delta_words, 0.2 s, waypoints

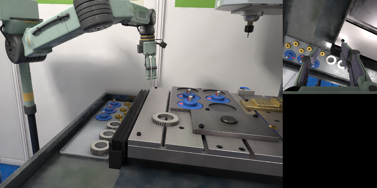R 45 203 981, 10 99 2, 22 0 -98, 59. Base. Camera 1111, 1 29 96, 100 -4 0

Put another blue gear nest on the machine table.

R left 40 down 18 away 33 tipleft 1 B500500500
